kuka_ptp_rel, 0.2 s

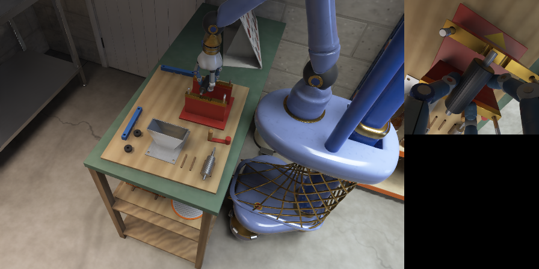R joints 11 16 22 119 -8 46 -168, 436 59 157, 0 1 -100, -100 -7 0, 41, tips 0 -26 152, 23 17 147, -28 15 147. Torso joints 531. Base. Camera 196 891 938, 17 -59 -79, -93 -35 6

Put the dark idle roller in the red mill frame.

PTP_REL {A1 1.07, A2 0.54, A3 0.39, A4 0.44, A5 0.87, A6 -0.90, A7 -2.43}
GRIP(26.6)
